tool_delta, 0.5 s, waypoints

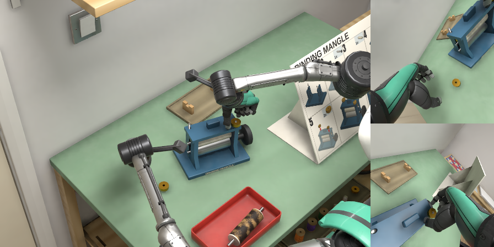R 138 1014 1051, -1 100 1, 57 0 82, 25, tips 16 18 124, 15 73 125, 6 43 68, -10 40 61, -22 40 55. L -103 1064 909, 0 100 0, 14 0 -99, 56, tips 15 -11 124, 21 -82 126, 4 -82 125, -13 -83 121, -28 -85 109. Base. Camera 1967, 0 70 71, 100 -1 0

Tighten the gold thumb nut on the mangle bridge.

R500500500500500500495t499504501i500499501m500500506r500500505l501499505 L500500500500500500499t500500500i500500500m500500500r500500500l500500500 B500500500
